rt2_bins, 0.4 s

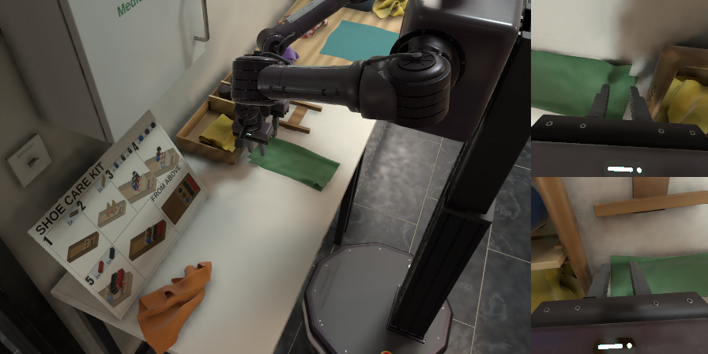R 483 -123 792, -5 19 -98, -100 0 5, 30. L 483 -34 792, -4 -19 -98, 100 0 -4, 29. Base. Camera 53 876 1781, 27 -61 -74, -91 -40 0

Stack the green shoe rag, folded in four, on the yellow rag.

0 128 130 119 128 128 128 186 129 129 119 128 128 128 187 128 128 128
